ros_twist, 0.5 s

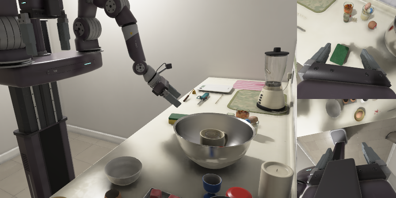R 339 -247 412, 0 0 -100, 0 -100 0, 94. L 479 272 127, 64 34 -69, 40 -91 -8, 94. Camera 875 -653 457, -49 82 -31, 87 50 -5

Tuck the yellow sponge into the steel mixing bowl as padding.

right_twist: {linear: {x: 0.001, y: 0.001, z: 0.000}, angular: {x: 0.00, y: 0.00, z: 0.00}}
right_gripper: {position: 0.094}
left_twist: {linear: {x: -0.040, y: 0.044, z: -0.155}, angular: {x: 0.04, y: -0.01, z: 0.04}}
left_gripper: {position: 0.094}
